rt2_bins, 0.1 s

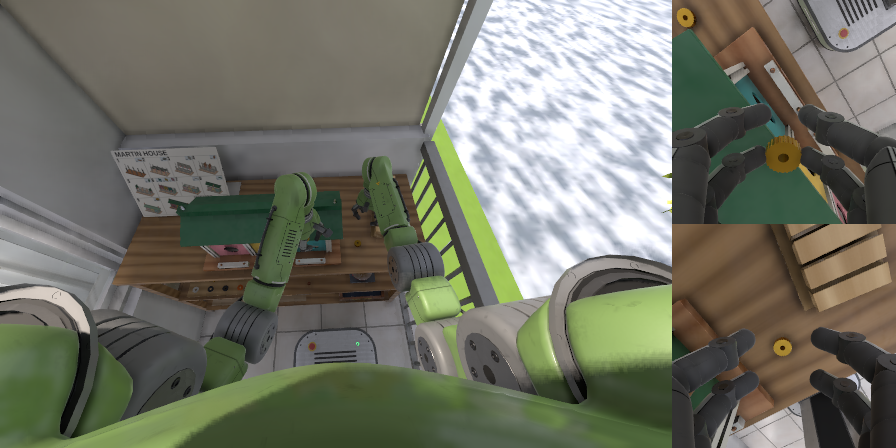R 558 -150 151, -1 -1 -100, -52 -85 1, 40, tips 19 -28 146, 18 28 146, -18 28 147, -18 -28 147. L 424 67 242, 1 -2 -100, -82 57 -1, 19, tips 19 18 147, 18 -17 146, -18 -20 147, -18 20 147. Base. Camera 100 -4 893, 50 -3 -86, -5 -100 0

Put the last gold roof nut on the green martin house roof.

0 124 133 114 129 128 154 174 128 128 128 128 128 128 128 128 128 128 128 128 133 144 134 129 128 137 216 128 128 128 128 128 128 128 129 128 128 128 128 128 128 128
